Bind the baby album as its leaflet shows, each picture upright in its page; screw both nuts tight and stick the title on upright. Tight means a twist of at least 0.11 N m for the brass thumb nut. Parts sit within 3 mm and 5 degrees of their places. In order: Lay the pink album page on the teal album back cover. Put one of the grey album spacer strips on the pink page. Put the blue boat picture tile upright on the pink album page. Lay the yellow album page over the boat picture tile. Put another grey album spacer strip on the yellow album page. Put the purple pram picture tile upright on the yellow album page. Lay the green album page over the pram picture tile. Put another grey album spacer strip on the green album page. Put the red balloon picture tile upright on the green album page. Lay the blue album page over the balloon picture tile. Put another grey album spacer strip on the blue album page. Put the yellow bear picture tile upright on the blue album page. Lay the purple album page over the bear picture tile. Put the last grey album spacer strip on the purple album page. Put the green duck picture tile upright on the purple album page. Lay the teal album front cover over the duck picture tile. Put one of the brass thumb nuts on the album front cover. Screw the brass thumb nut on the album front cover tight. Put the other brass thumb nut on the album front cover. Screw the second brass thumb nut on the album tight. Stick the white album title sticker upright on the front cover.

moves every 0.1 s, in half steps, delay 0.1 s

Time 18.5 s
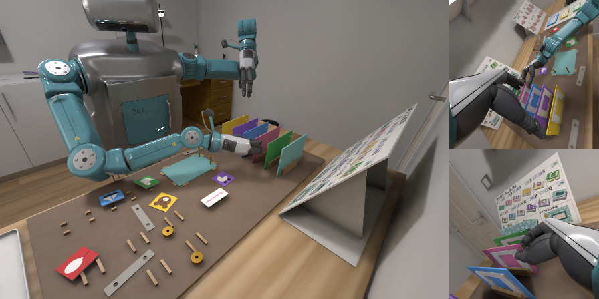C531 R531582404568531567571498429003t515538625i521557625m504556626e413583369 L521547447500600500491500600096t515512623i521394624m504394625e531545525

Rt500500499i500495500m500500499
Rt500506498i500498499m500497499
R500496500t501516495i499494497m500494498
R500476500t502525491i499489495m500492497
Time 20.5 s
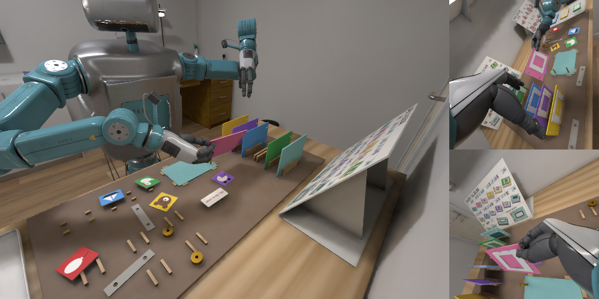C531 R492569375559528576561546436000t515543624i521555625m504554626e378558343 L521547447500600500491500600096t515512623i521394624m504394625e531545525

R473514498526500526500
R473514498526500526500
R473514498526502526500t503521491m500490495
R471514499527502528500
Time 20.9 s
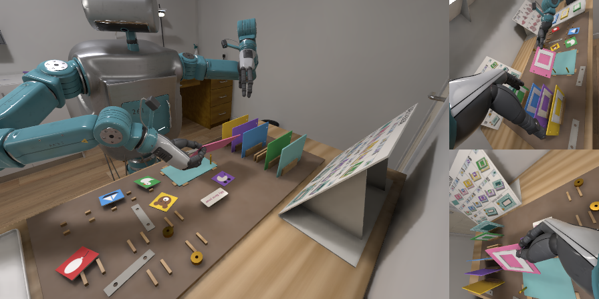C531 R486572375555523580549569447000t515543624i521555625m504554626e375557343 L521547447500600500491500600096t515512623i521394624m504394625e531545525

R471512499527502528500e493490497
R474512500528500525500e494492499
R474514500528500525500
R471516499526502526500
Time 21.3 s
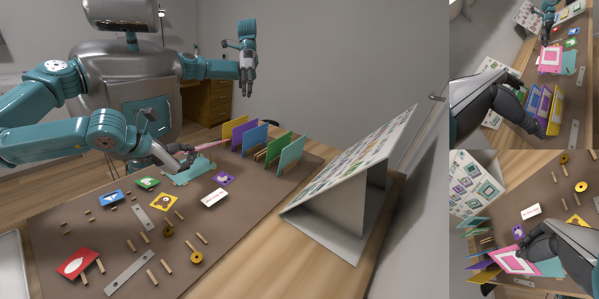C531 R480574375552517584533586462000t516542624i521554625m504553625e374555343 L521547447500600500491500600096t515512623i521394624m504394625e531545525

R470514497526502526500
R473514498526500526500
R474514500526500526500
R472516501527502528500
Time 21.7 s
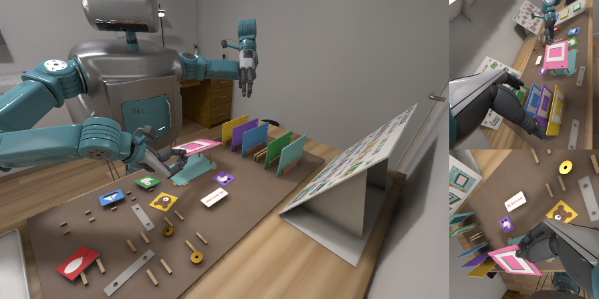C531 R473577375550511586514597480000t516542624i521554625m504553625e373556343 L521547447500600500491500600096t515512623i521394624m504394625e531545525

R473522498526502526500
R480534498519500519500
R488540500511500510500
R494526501505500504500
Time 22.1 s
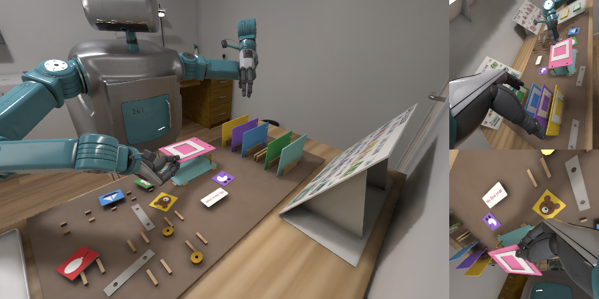C531 R469583374550505587498600496000t516542624i521554625m504553625e372558343 L521547447500600500491500600096t515512623i521394624m504394625e531545525

R498510501
hold
hold
R499504498500506496500
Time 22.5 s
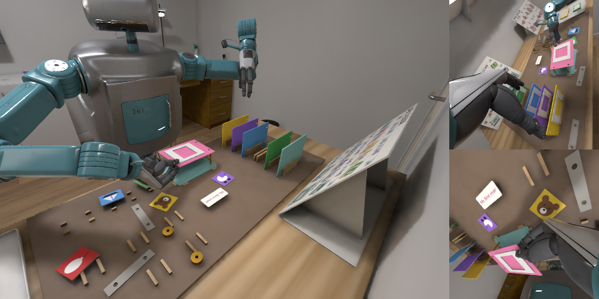C531 R468585375550504587497600497000t516542624i521554625m504553625e372559344 L521547447500600500491500600096t515512623i521394624m504394625e531545525

R497510499497510492500
R496514500496510490500
R494512499496510490500
R497508499t501522490i499487494m501490494
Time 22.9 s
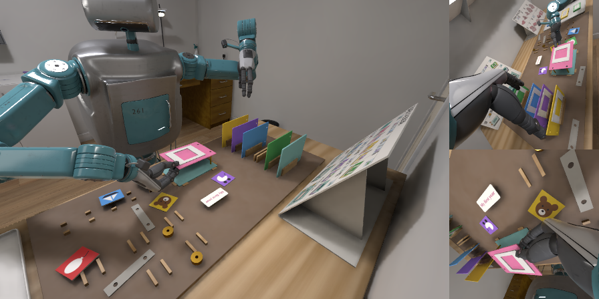C531 R468587374555503583502600495000t516542624i521554625m504553625e368560344 L521547447500600500491500600096t515512623i521394624m504394625e531545525

hold
hold
hold
R498504501502502499500
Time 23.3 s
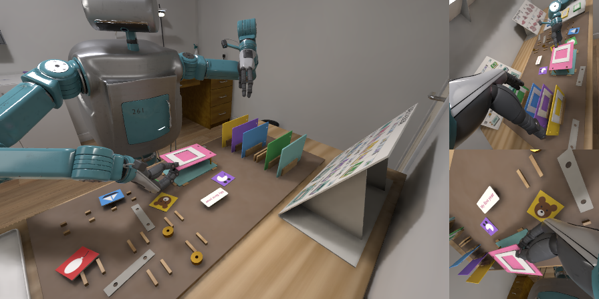C531 R468588374557503582504600494000t516542624i522554624m504553625e366561345 L521547447500600500491500600096t515512623i521394624m504394625e531545525

R498506501502504499500
R498506501
R502504499
R501502502
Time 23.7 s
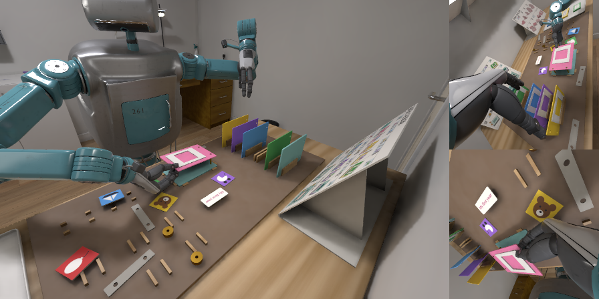C531 R467589374558502581504600495000t516542624i522554624m504553625e365561345 L521547447500600500491500600096t515512623i521394624m504394625e531545525

R499502503
hold
R497502499
R497502499498500501500
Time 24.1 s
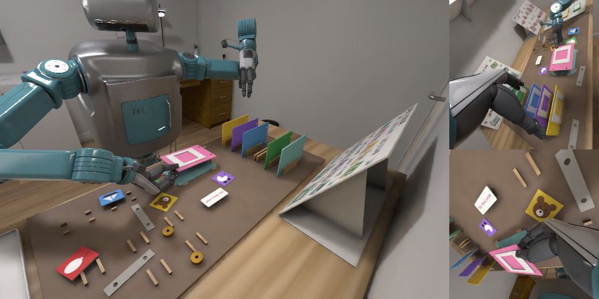C531 R467590375558502581504600495000t516542624i522554624m504553625e365561345 L521547447500600500491500600096t515512623i521394624m504394625e531545525

R499502498
R501502497
R503502498499500503500
R503500501494500506500
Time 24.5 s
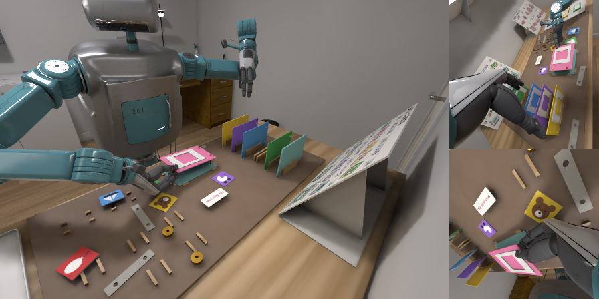C531 R467590374558503581503600494000t516542624i522554624m504553625e365561345 L521547447500600500491500600096t515512623i521394624m504394625e531545525

R502498503489500512500
R501496506487500513500
R502496503489500512500
R503498501493500507500
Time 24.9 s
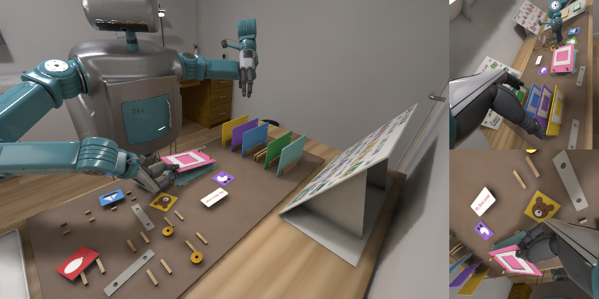C531 R468590375558514581495599486000t516542624i522554624m504553624e368559344 L521547447500600500491500600096t515512623i521394624m504394625e531545525

hold
R500500500
hold
Rt500517493i498491496m501493496
Rt500506498i499497499m500498499
Rt500499500i500501500m500501500
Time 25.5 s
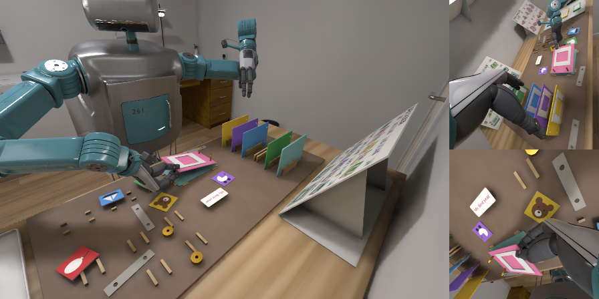C531 R468590375557517580493599484000t516542624i522554624m504553624e369558344 L521547447500600500491500600096t515512623i521394624m504394625e531545525

Rt500499500i501501500m500501500
Rt500498500i501502500m500502500
Rt500498500i501502500m500502500
Rt500494500i500506500m500505500
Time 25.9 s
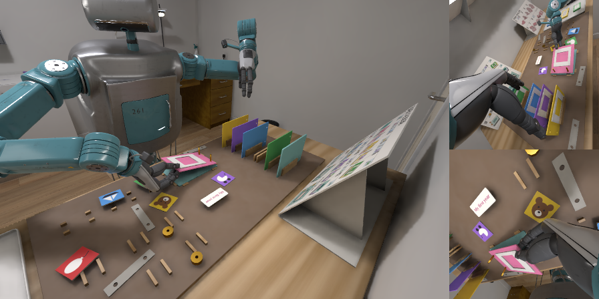C531 R468590375557517580494599484001t516539625i522556625m504555625e369558344 L521547447500600500491500600096t515512623i521394624m504394625e531545525

Rm500505500
Rt499496499
Ri499502500
R500500500498500501500t499499500i499501501
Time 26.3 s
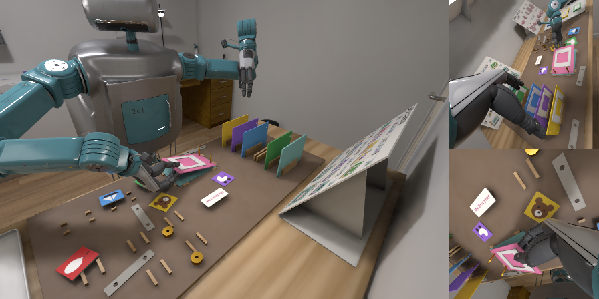C531 R468590375557517580494599484012t516534625i522561625m504560625e369558344 L521547447500600500491500600096t515512623i521394624m504394625e531545525

R500502500494500506500e507486496
R499502503489500512500
R499502503483500518500i500498500
R499504503479500523500
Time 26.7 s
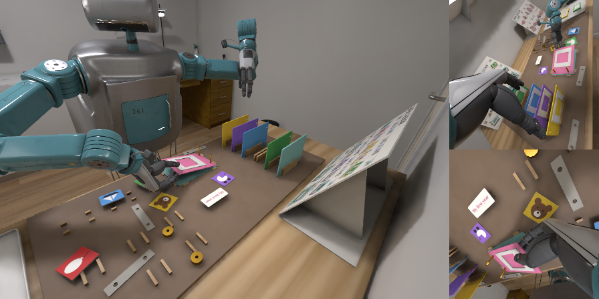C531 R468591375557523579489597480014t515533625i521562626m504561625e370555343 L521547447500600500491500600096t515512623i521394624m504394625e531545525

R500504500475500525500
R500504500475500525500
R498504501479500523500
R496502498481500519500
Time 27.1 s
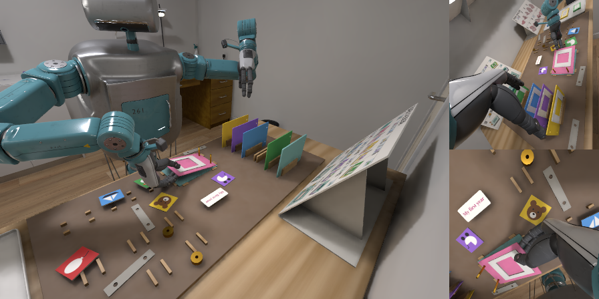C531 R467592375551545573473589464013t515533625i521561626m504561625e377551342 L521547447500600500491500600096t515512623i521394624m504394625e531545525

R486500490489500512500
R478492483494500506500
R477466482
R482440483
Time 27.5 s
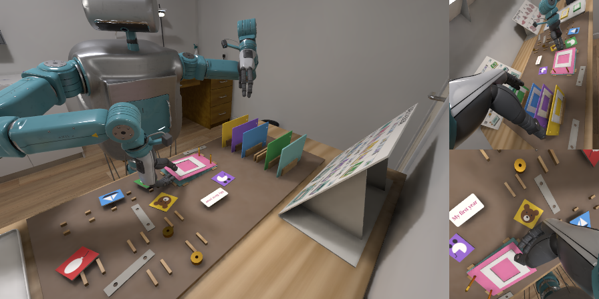C531 R464593373546556569465583456013t515533625i521561626m504561625e379548341 L521547447500600500491500600096t515512623i521394624m504394625e531545525

R485438488
R489450490
R494472494
hold
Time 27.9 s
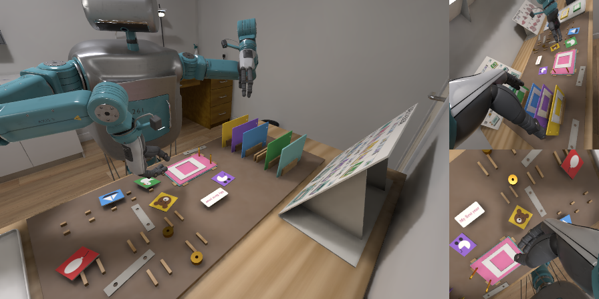C531 R461581370546557568465582456013t515533625i521561626m504561625e377543341 L521547447500600500491500600096t515512623i521394624m504394625e531545525

hold
hold
Rt500499500i500502500m500499500
Rt500490502i499513503m501494496
Rt500474502i497529502m501482476
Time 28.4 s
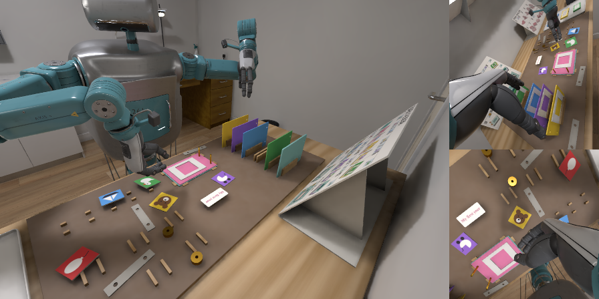C531 R461579369546556569465582456013t515532625i521562626m504560625e377543341 L521547447500600500491500600096t515512623i521394624m504394625e531545525

Rt500464500i496535500m502484461
Rt500464497i495532496m501492459
Rm501499475
Ri498509497m501499489
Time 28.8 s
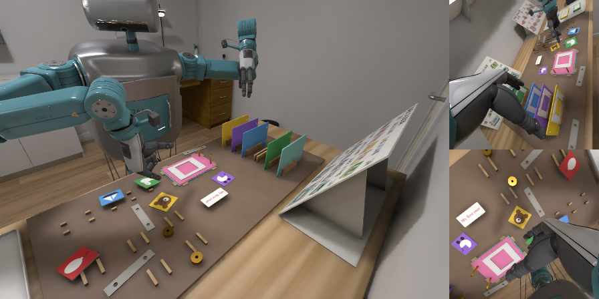C531 R461580369546556569465582456062t515495625i517600626m506544583e377543341 L521547447500600500491500600096t515512623i521394624m504394625e531545525

Rm500500494
hold
hold
Rt501502501i500499501
R501500494494492499500t500511501i499493501
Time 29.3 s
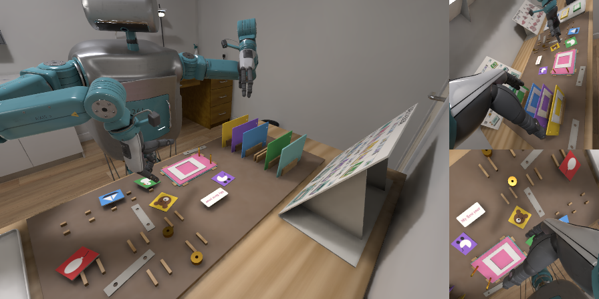C531 R461580369546556569465582456071t515488623i515604624m506544574e377543341 L521547447500600500491500600096t515512623i521394624m504394625e531545525

R503500486489484497500t500515501i499489501
R503500470483476496500t500514499i500487498
R501502457480470494500t500510494i500488493
R500502448480468494500t500510488i500487486e502488499
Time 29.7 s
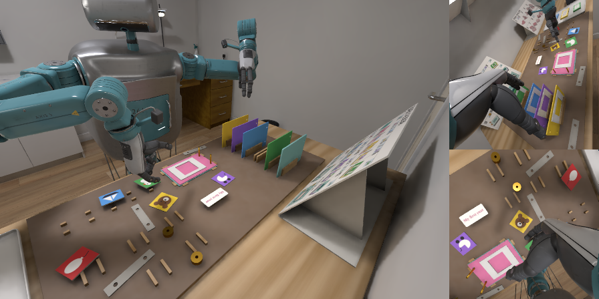C531 R461580366540561569471580447052t515502624i515593625m506544574e378542341 L521547447500600500491500600096t515512623i521394624m504394625e531545525

R501502441478468495500t501511484i501488484
R500504436478468495500t501510487i502490489
R502504435477468493500t501511492i502490495
R501506433477470493500t500503499i500500499
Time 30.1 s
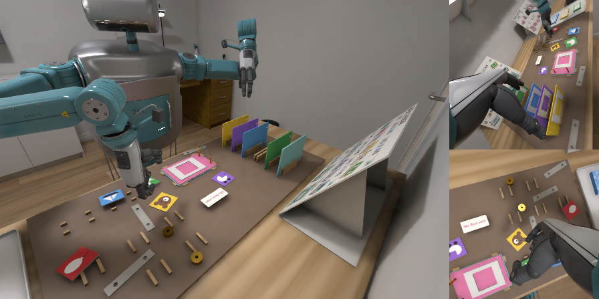C531 R461581354526570567490571430030t516515609i516577608m506544574e378540341 L521547447500600500491500600096t515512623i521394624m504394625e531545525

R500506432478470495500t500508498i500494498m500500498
R500506429478468495500t500503500i500497500m500499500
R499508427477468493500
R499508427477468493500m500500501
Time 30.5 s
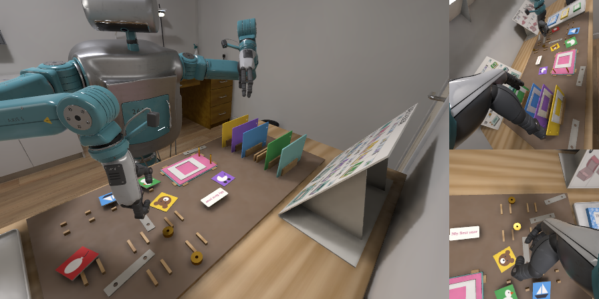C531 R461582339514579559511558420019t516523606i517571607m506544573e379540341 L521547447500600500491500600096t515512623i521394624m504394625e531545525

R500508429478470495500t500499500i500499500
R500508429480470494500t500505498i501493498m500500498
R499510430480468494500t500501500i500499500m501500500
R499510430477468493500t500503499i500497499
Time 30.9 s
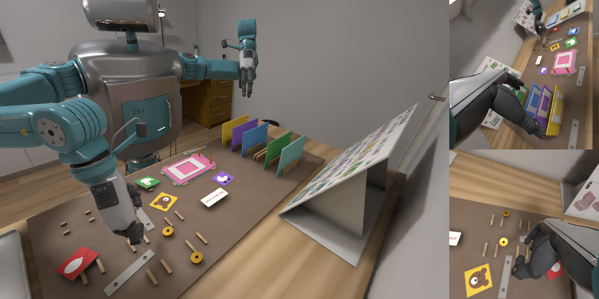C531 R461584323505587549532545417017t516524606i517568607m506544574e380540341 L521547447500600500491500600096t515512623i521394624m504394625e531545525

R499510430477468493500t500499501i499503501m500500501e504498500
R499510430477468493500
R500510432477468493500
R499512434478470495500i500501500
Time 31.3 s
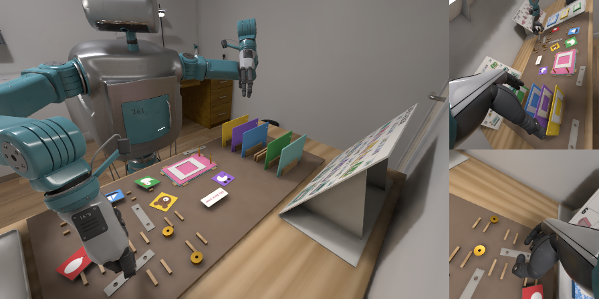C531 R460587307500594535554529421015t517525606i517568607m506543574e381541341 L521547447500600500491500600096t515512623i521394624m504394625e531545525

R499514434478470495500
R500516439477468493500
R498518444477468493500
R497520450477468493500
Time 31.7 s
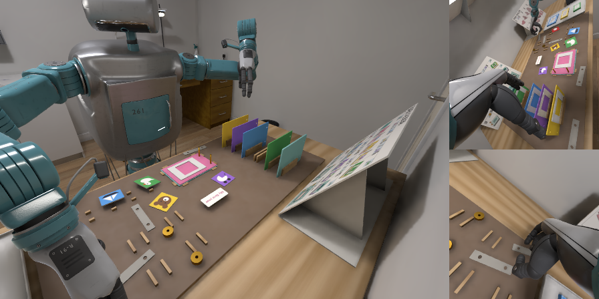C531 R460589294497598521570517430016t517525607i517569607m506543574e385543341 L521547447500600500491500600096t515512623i521394624m504394625e531545525

R497522457478470495500
R500520469481474496500
R499516484486482497500
R499510494492490498500
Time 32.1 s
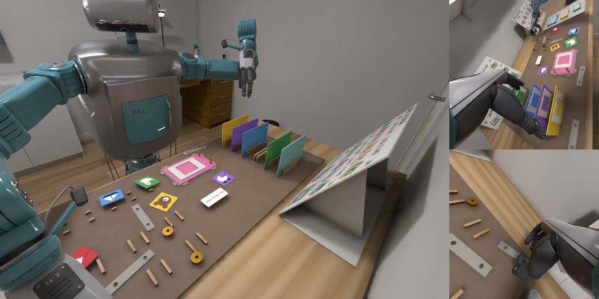C531 R460594283499600503586502449016t517525607i517569607m506543574e388546342 L521547447500600500491500600096t515512623i521394624m504394625e531545525

hold
hold
hold
R500518500
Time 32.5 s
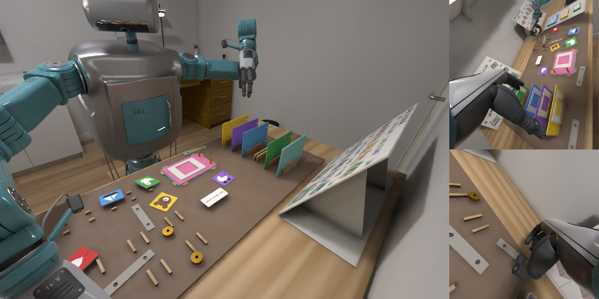C531 R460595282500600500588500452016t517525607i517569607m506543574e387547342 L521547447500600500491500600096t515512623i521394624m504394625e531545525

R501532497
R502536499
R500528500502502499500
R500522500
